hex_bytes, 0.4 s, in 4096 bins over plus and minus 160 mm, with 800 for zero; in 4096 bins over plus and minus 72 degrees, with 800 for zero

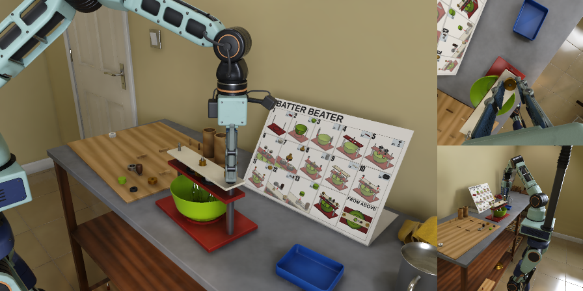R 28 364 720, 0 100 0, -1 0 -100, 31. Base. Camera 559, 0 39 92, 100 0 0

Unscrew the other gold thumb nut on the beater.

800800800801800767FF3800800800
